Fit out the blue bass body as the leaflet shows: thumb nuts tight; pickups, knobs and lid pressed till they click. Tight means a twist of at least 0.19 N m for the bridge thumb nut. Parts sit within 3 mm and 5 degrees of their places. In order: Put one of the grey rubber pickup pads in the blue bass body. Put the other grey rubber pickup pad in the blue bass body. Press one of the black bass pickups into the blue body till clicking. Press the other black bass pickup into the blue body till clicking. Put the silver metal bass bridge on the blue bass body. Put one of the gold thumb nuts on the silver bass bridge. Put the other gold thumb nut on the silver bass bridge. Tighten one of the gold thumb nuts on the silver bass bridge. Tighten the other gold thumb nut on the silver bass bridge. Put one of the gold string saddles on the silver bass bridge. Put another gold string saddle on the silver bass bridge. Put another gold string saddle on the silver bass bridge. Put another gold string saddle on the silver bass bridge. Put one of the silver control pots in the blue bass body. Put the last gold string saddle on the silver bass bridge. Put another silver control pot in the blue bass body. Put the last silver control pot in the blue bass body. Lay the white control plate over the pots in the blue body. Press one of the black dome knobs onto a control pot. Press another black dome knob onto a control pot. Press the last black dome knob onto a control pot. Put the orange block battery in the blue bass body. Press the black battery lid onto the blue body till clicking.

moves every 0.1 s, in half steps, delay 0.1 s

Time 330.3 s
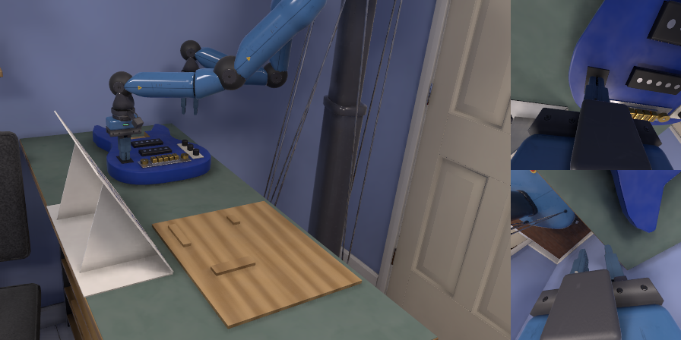C523 R445640694501600500400501499033e522600703 L406651601500600500586500552003e485578599

L500500500500500500511
hold
hold
hold
hold
L502500499
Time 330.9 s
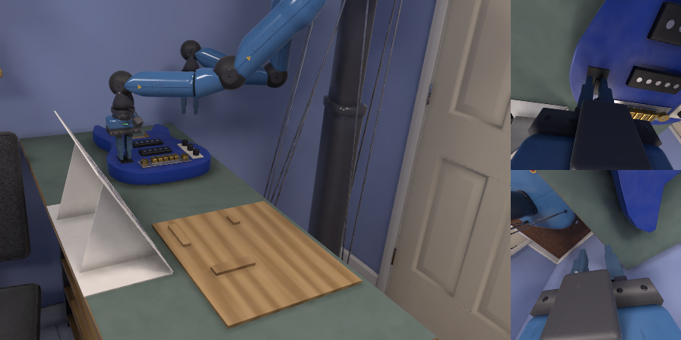C523 R445640694501600500400501499033e522599703 L406651600500600500586500552014e485578599

L502490499
L509478495500500500540
L521466489500500500540
L534462483500500500540
L547468478500500500540
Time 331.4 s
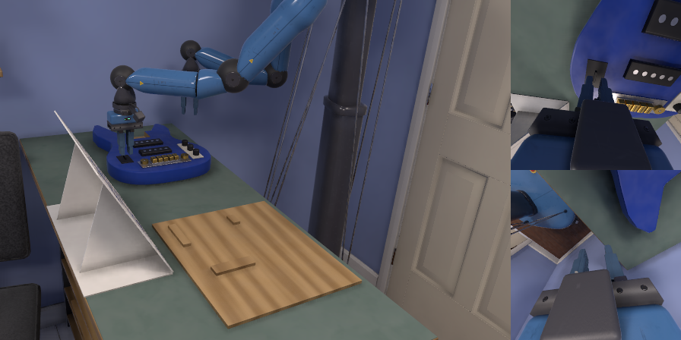C523 R444640694501600500400501499033e522600703 L409644599500600500586500552022e491583598

L563482468500500500531
L576496460
L586502456
L591504453
L590506456
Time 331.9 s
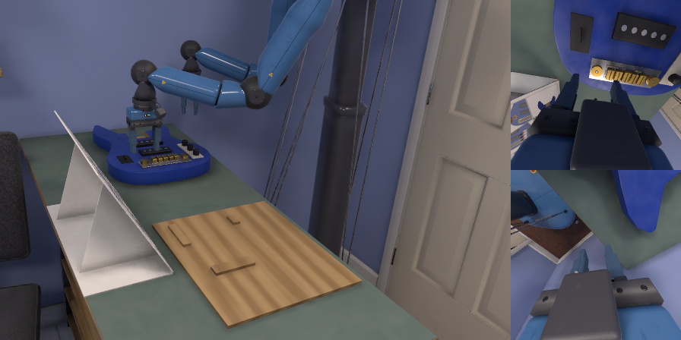C523 R445640694501600500400501499033e522600703 L429640589499600500586501552060e511593594

L581506460
L568506465
L554506474
L540504480
L525504487
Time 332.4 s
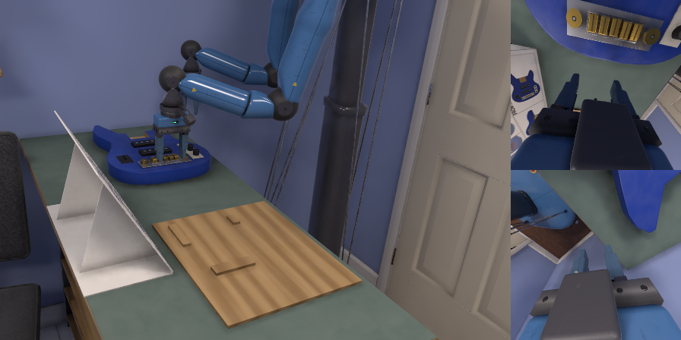C523 R445640694501600500400501499033e522600703 L447640580499600500586501552060e524597594

L512504493499500498500
hold
L500504500
hold
hold
L505504504
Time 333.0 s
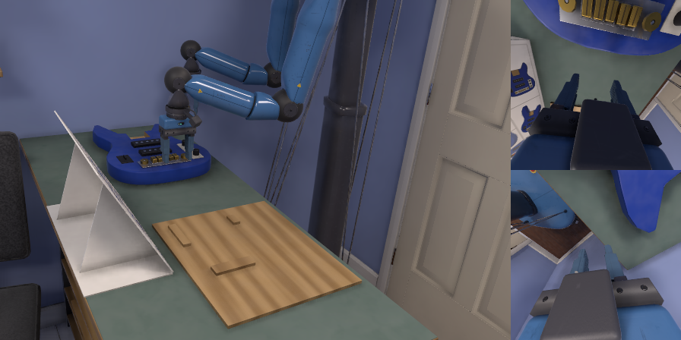C523 R445640694501600500400501499033e522600703 L450640578500600500586500552060e527598594

L512504509
L524504516
L534502524
L545502531
L554504537
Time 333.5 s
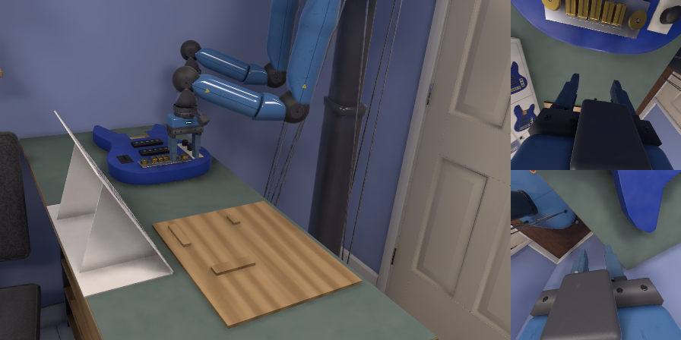C523 R445640694501600500400501499033e522600703 L458640583500600500586500552060e535599596

L556504541
L555504539
L546504533
L537504526
L525504518
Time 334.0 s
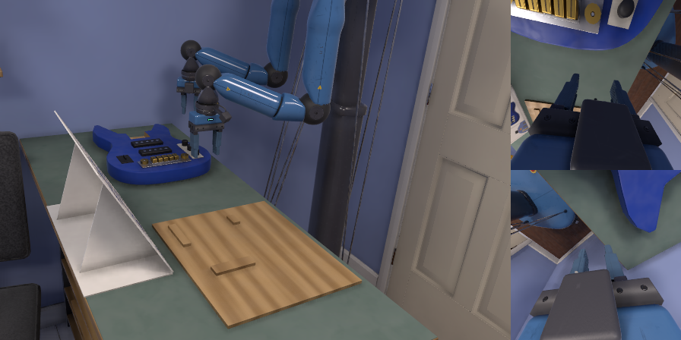C523 R445640694501600500400501499033e522600703 L470640592500600499586501552060e547599598

L515506509
L506504506
hold
hold
hold
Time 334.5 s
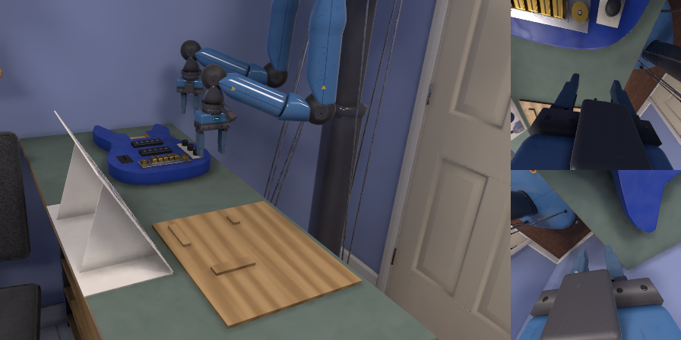C523 R445640694501600500400501499033e522600703 L473640594500600500586500552060e551599598

hold
hold
hold
hold
hold
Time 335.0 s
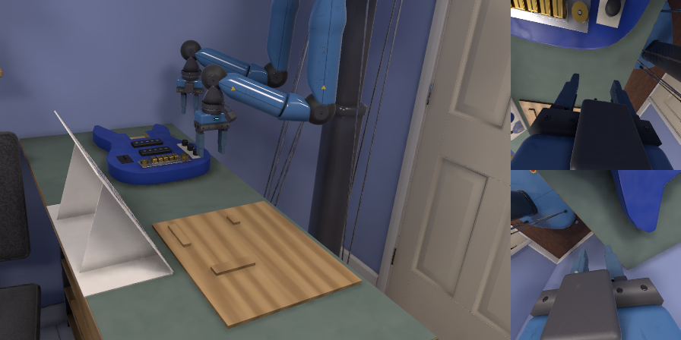C523 R445640694501600500400501499033e522600703 L473640594500600500586500552060e551599598

done
